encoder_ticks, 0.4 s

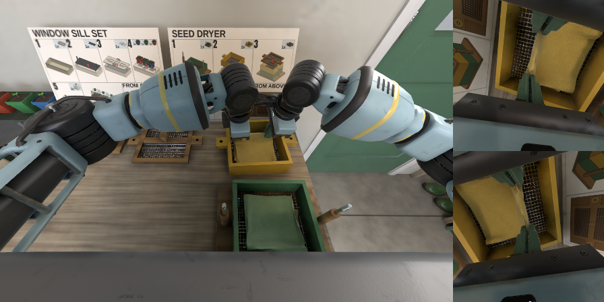R joints 105 35 -74 102 69 -87 -30, 559 -135 59, 23 11 -97, 97 5 24, 4. L joints 110 8 -82 86 67 -87 -11, 553 -42 57, 25 -9 -96, -97 -5 -24, 3. Torso joints 357. Base. Head 0 54. Camera 205 0 448, 59 0 -81, 0 -100 0
3240,2448,1208,3213,2838,1053,1711,4,3304,2137,1115,3022,2806,1056,1918,3,357,0,0,2048,2049,2662

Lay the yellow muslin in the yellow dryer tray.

3222,2428,1197,3154,2802,1094,1676,5,3286,2127,1102,2965,2776,1097,1880,0,357,0,0,2048,2048,2662
